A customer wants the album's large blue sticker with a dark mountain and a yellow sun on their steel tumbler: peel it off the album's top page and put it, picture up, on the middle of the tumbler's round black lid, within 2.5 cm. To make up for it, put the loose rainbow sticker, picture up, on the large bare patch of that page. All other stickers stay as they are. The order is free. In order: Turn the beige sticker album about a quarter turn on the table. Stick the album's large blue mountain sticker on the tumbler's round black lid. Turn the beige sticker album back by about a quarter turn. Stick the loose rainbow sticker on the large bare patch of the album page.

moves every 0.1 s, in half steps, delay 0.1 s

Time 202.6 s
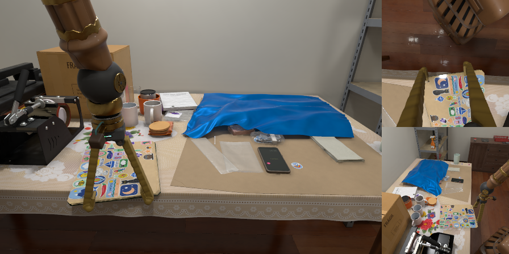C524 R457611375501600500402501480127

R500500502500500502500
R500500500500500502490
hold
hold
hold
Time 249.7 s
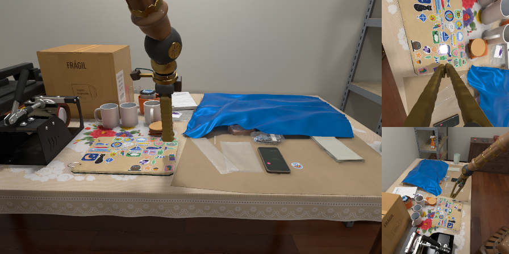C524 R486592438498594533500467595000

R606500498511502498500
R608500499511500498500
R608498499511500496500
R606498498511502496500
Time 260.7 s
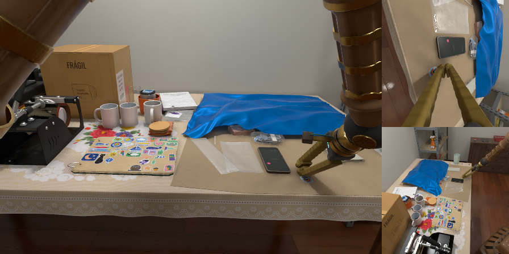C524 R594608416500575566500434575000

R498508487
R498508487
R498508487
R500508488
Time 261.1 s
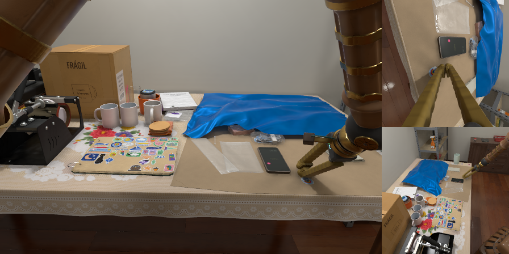C524 R594608414500575566500434575000

R500508488
R498508487
R498508487
R498508489
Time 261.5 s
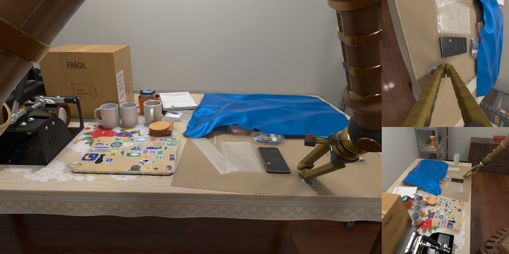C524 R594608412500575566500434575000

R498508489
R498508487
R500508488
R500508490
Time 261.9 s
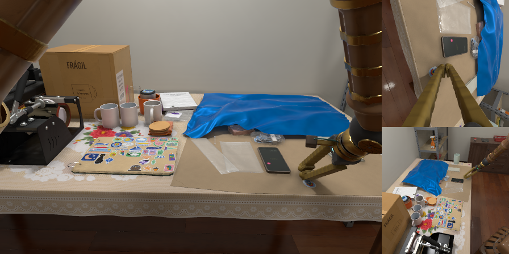C524 R594608411500575566500434575000

R498508489
R498508489
R498508489
R498508487
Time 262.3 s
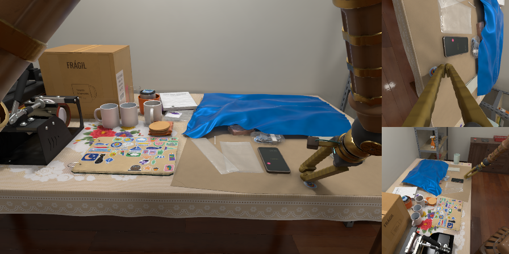C524 R594608409500575566500434575000

R498508487
R498508487
R498508489
R498508489
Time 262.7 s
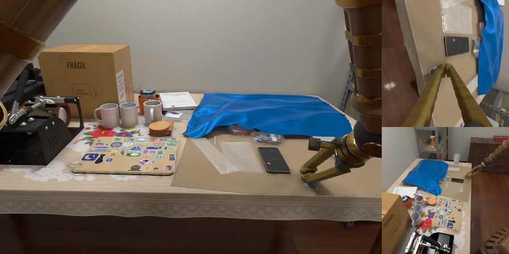C524 R594608407500575566500434575000

R498508487
R498508487
R498508487
R498508487
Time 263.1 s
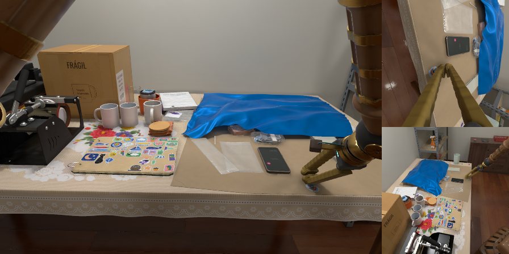C524 R594608406500575566500434575000

R498508487
R498508487
R498508487
R498508489
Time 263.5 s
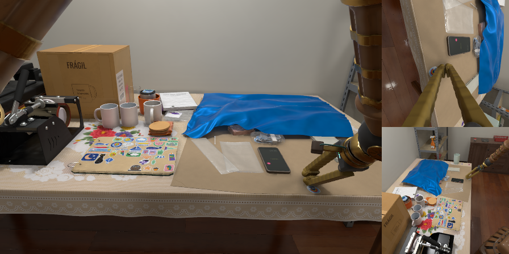C524 R594608404500575566500434575000

R498508489
R498508487
R498508487
R498508489
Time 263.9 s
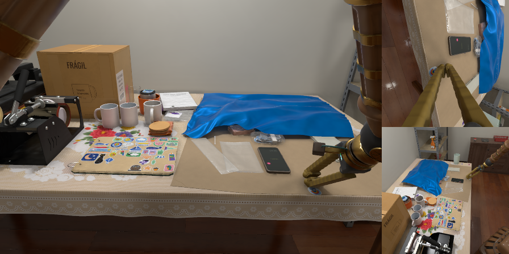C524 R594608402500575566500434575000

R498508489
R498508487
R498508487
R498508487
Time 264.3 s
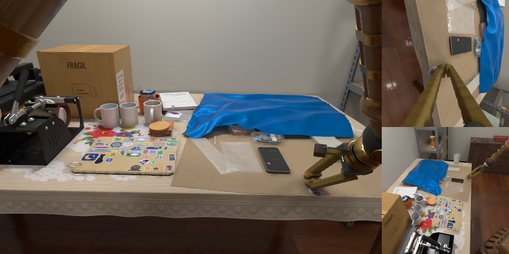C524 R594608400500575566500434575000

R498508487
hold
hold
hold
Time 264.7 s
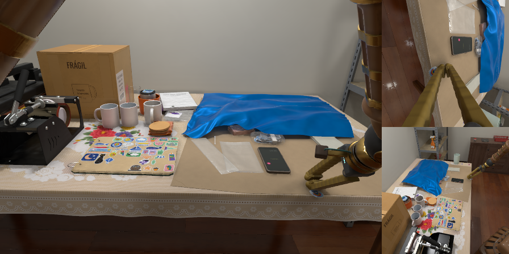C524 R594608399500575566500434575000

hold
hold
R499502496
R499498496
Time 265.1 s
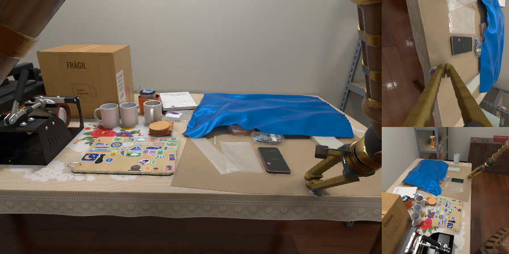C524 R594608399500575566500434575000

R498490498
R498482500
R500476498
R501476494
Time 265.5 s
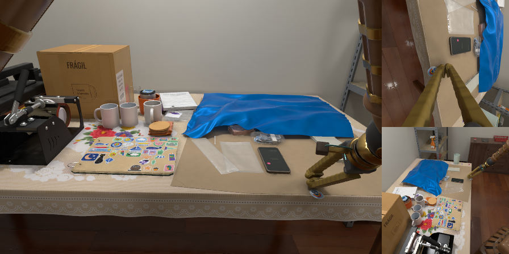C524 R594605399500575566500434575000

R499484496
hold
R500498500
hold
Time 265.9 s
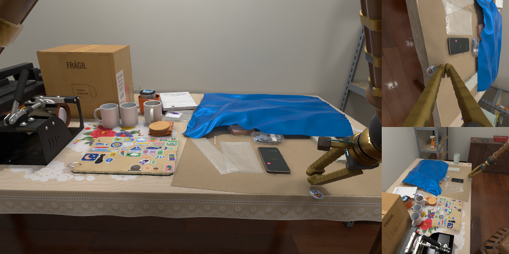C524 R594603398500575566500434575000

hold
hold
hold
hold
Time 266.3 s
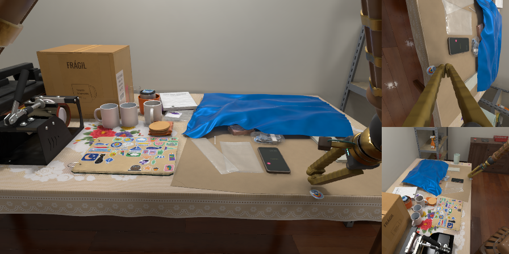C524 R594603398500575566500434575000

hold
hold
hold
hold
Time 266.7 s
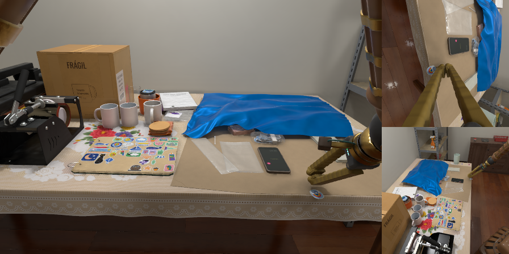C524 R594603398500575566500434575000

hold
hold
hold
hold
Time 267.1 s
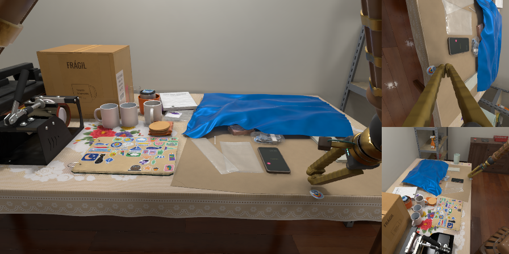C524 R594603398500575566500434575000

hold
hold
hold
hold
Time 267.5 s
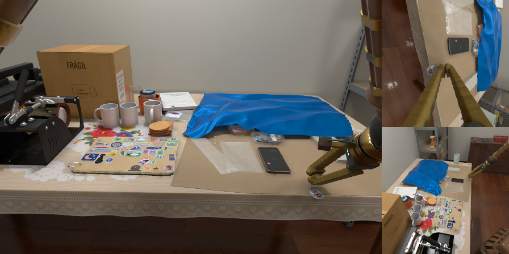C524 R594603398500575566500434575000

hold
hold
hold
hold
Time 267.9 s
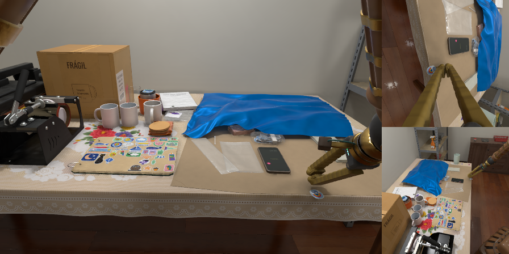C524 R594603398500575566500434575000

hold
hold
hold
hold
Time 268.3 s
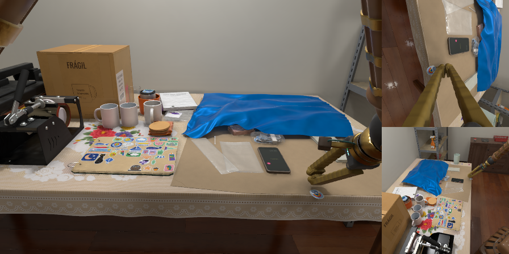C524 R594603398500575566500434575000

hold
hold
hold
hold
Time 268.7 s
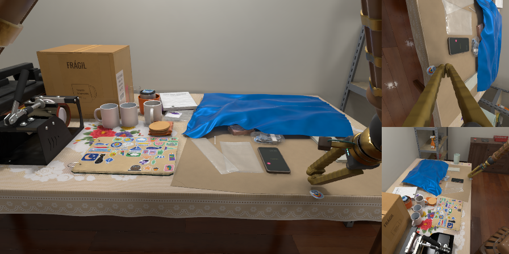C524 R594603398500575566500434575000

hold
hold
hold
hold
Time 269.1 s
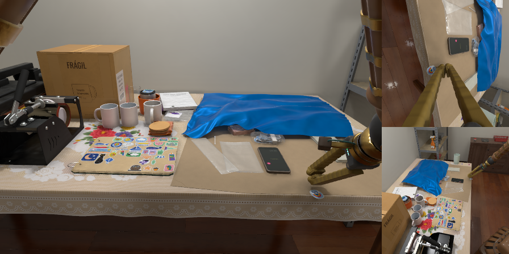C524 R594603398500575566500434575000

hold
hold
hold
hold
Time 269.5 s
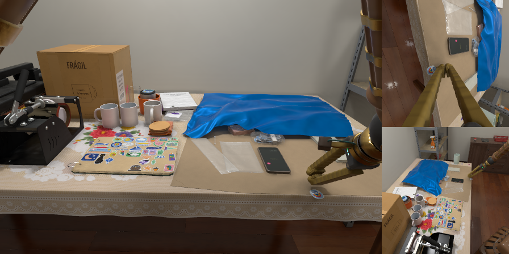C524 R594603398500575566500434575000

R499498485512500500520
R498496469526500501500
R499494463533500500500
R501492464535500499500
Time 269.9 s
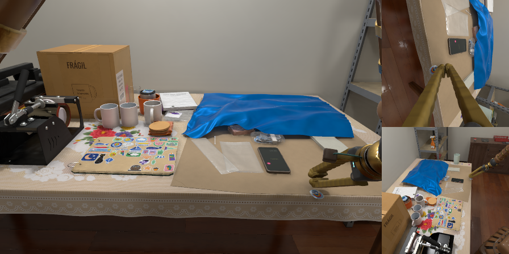C524 R594602393500567574500426567000

R501494464535500501500
R499498463531500500500
R498512467520500500500
R499532473
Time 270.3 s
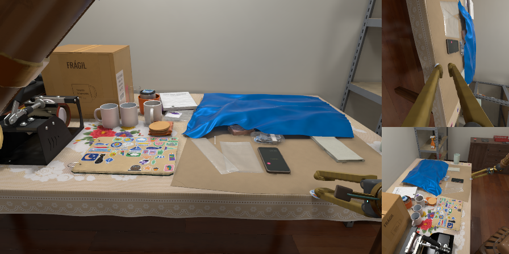C524 R594601385501549587500413549020

R501546486
R501550496
R498538508
R499524514
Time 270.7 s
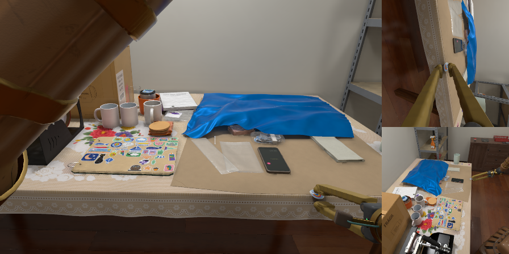C524 R594611383500547588501412547020

R501510516
R501502515
hold
R500498502
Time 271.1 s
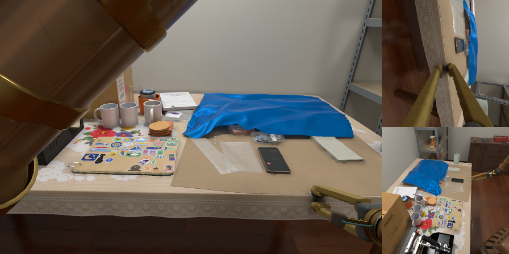C524 R594613386500547588500412547020

hold
hold
hold
hold
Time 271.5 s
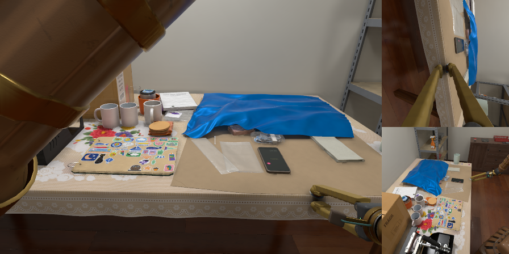C524 R594613386500547588500412547020

hold
hold
hold
hold
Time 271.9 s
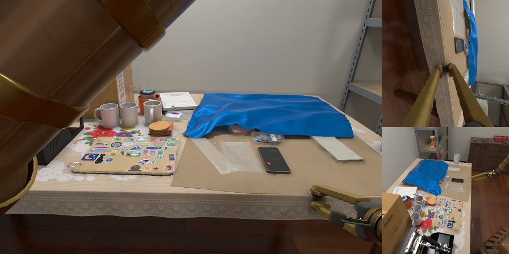C524 R594613386500547588500412547020

R500500502
R499500506
R499500506
R501500506
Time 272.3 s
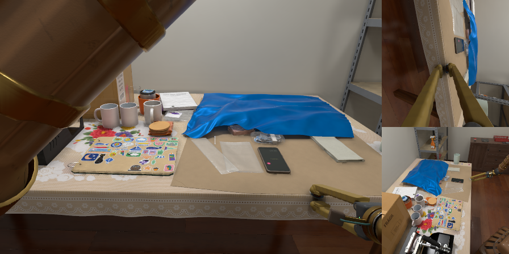C524 R594613387500547588500412547020

R500500508
R500500500
hold
hold
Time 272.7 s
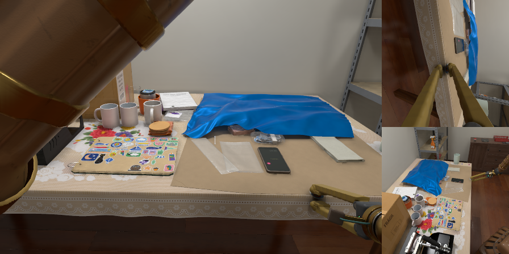C524 R594613387500547588501412547020

hold
hold
hold
hold
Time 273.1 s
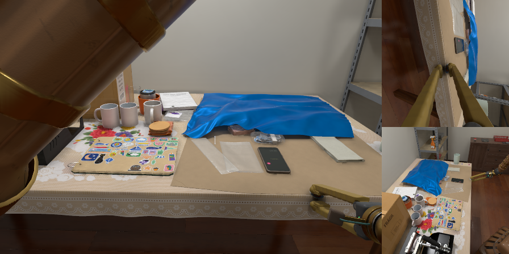C524 R594613387500547588500412547020

hold
hold
hold
hold
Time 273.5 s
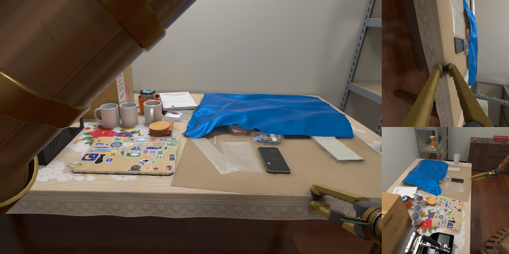C524 R594613387500547588500412547020

hold
hold
hold
hold
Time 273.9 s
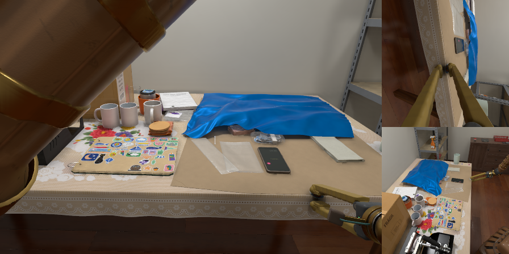C524 R594613387500547588500412547020

hold
hold
hold
hold
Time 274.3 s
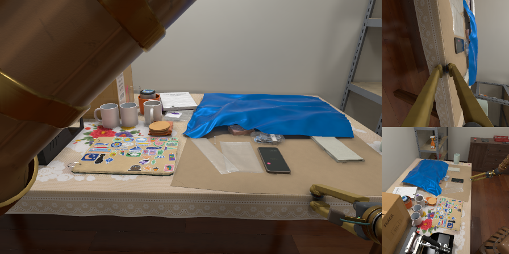C524 R594613387500547588500412547020

hold
hold
hold
hold
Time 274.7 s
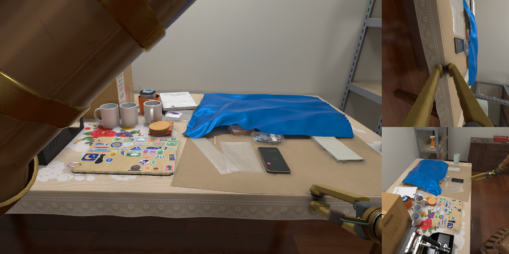C524 R594613387500547588500412547020

hold
R500494498500498500493
R498490498
R498490498
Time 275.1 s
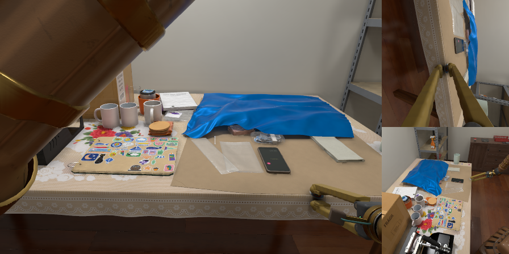C524 R594612387500547588500412547020

R498492500
R500492500
R500492500
R500490500
